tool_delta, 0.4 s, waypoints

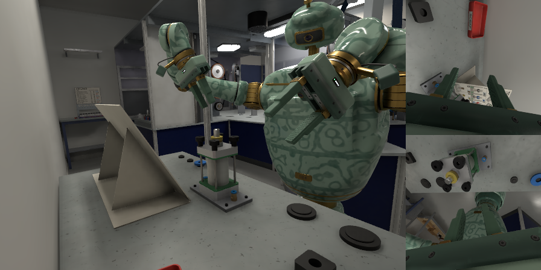R 11 17 644, 41 90 -11, -53 34 77, 32. L 139 56 375, -76 63 -18, -62 -78 -11, 56. Base. Camera 1125, -1 18 98, 100 5 0

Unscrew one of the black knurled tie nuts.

R501487507493511584500 L498502501485499577500 B500500500
